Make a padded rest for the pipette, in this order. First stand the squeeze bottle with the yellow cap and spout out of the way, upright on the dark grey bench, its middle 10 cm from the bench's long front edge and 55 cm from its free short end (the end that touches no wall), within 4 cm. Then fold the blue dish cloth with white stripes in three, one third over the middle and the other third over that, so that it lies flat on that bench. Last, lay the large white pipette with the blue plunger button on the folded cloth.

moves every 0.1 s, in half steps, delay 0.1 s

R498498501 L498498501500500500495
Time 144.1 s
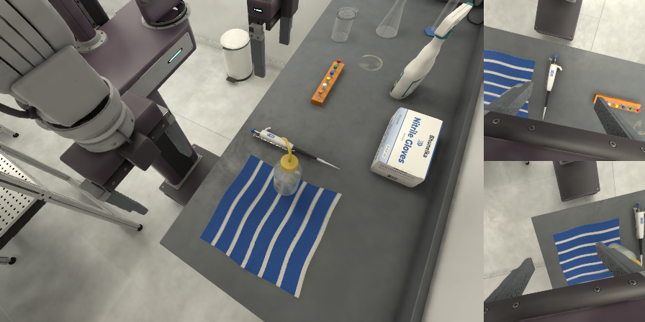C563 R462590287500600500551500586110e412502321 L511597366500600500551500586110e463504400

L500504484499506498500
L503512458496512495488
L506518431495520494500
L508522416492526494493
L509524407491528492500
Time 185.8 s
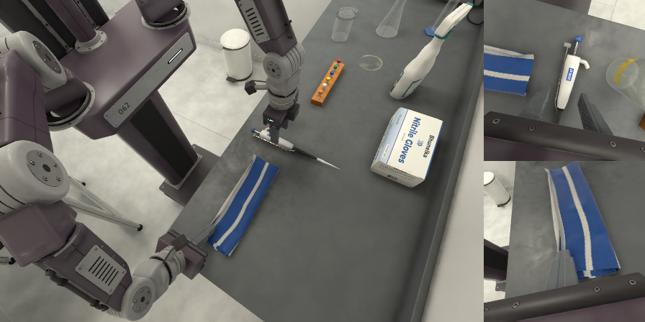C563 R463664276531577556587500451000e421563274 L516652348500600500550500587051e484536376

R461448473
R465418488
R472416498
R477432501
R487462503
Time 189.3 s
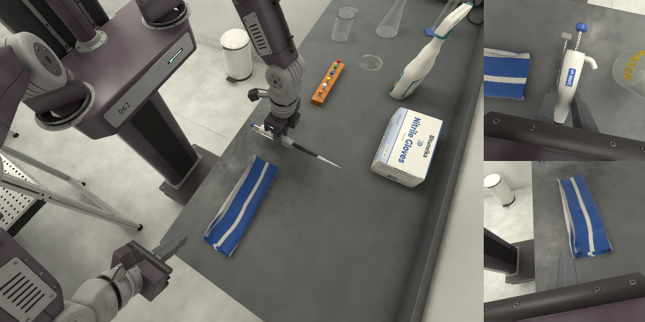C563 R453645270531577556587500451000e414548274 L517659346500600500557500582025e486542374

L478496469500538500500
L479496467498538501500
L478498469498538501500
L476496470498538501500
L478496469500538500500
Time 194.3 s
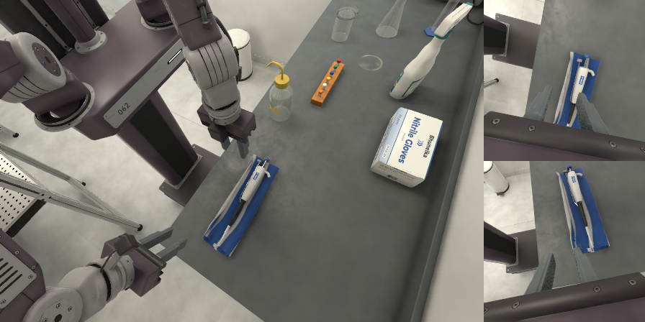C563 R451638270526585545587499451034e415534280 L486628322500600500587500451044e462523369

R489458502481498512500
R493476501490498506500
hold
hold
hold
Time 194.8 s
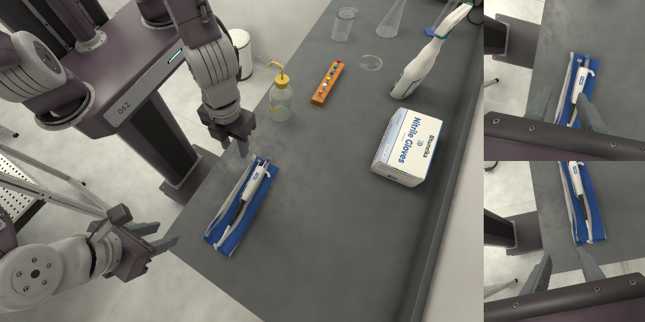C563 R449629270518593532588500452045e414522289 L486628322500600500587500451044e462523368

hold
hold
R500498506
R500498506
hold
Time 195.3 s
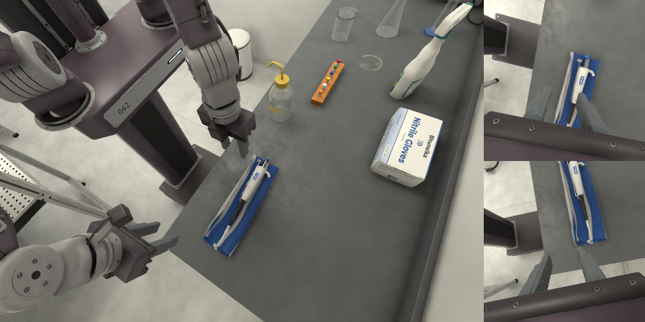C563 R449629270518593533588500452045e414522289 L486628322500600500587500451044e462523369

hold
hold
hold
hold
hold
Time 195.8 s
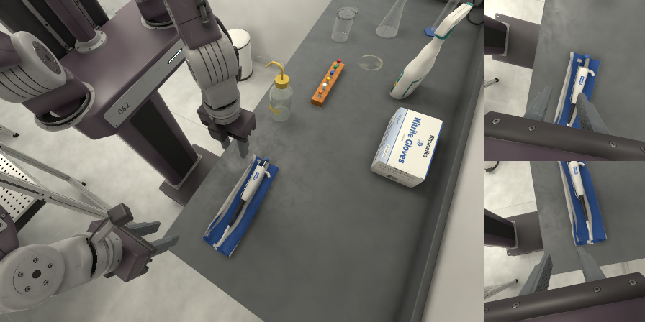C563 R449629270518593533588500452045e414522289 L486628322500600500587500451044e462523369

hold
hold
hold
hold
hold
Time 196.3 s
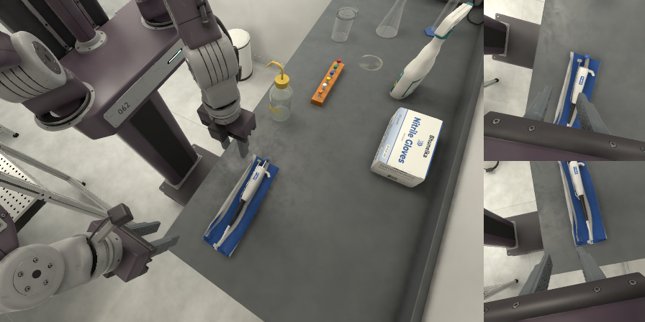C563 R449629270518593533588500452045e414522289 L486628322500600500587500451044e462523369

done
